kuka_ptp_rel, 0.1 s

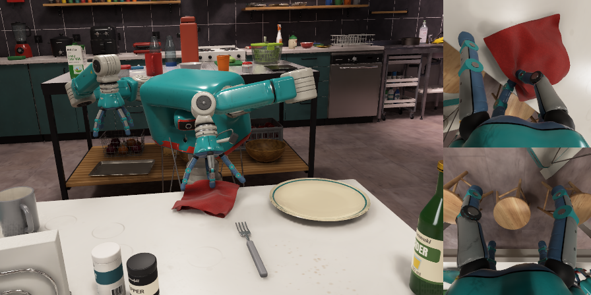R joints 104 22 -49 85 91 -115 -4, 447 9 102, 0 0 -100, 0 100 0, 126, tips 0 -73 123, 72 0 123, 0 72 123, -72 0 123. L joints 99 98 -84 118 -105 83 93, 487 474 28, 30 36 -88, 58 66 47, 0, tips 0 6 123, 83 0 119, 0 -6 122, -75 0 122. Torso joints 186. Camera 1182 1079 426, -74 -60 -31, -62 78 -3

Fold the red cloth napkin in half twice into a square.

L: PTP_REL {A1 -0.02, A2 0.23, A3 0.02, A4 0.09, A5 0.03, A6 -0.05, A7 -0.13}
